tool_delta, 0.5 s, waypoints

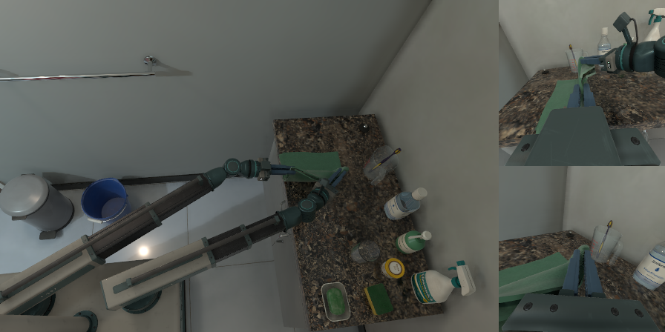R 440 1086 519, 67 17 72, 74 -11 -66, 8. L 245 1084 521, 98 16 7, 7 3 -100, 6. Camera 2075, 7 90 44, 100 -7 0

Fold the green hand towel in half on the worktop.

R519477523503507489496 L510461501501506443501
